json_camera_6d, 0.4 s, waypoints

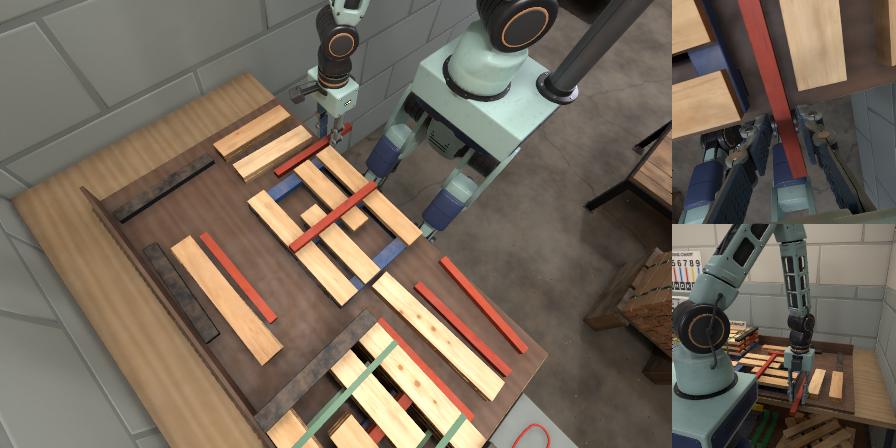R -19 -218 846, -8 41 91, -66 -70 26, 32. Base. Camera 1535, 8 -42 -91
{"arm": {"position": [-0.019, -0.218, 0.846], "rotation": [-0.744, 0.583, -0.328, -0.664, -0.700, 0.263], "gripper": 0.032}, "base": [0.000, 0.000, 0.000]}

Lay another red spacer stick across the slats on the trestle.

{"arm": {"position": [-0.019, -0.218, 0.847], "rotation": [-0.744, 0.583, -0.327, -0.664, -0.700, 0.263], "gripper": 0.015}, "base": [0.000, 0.000, 0.000]}
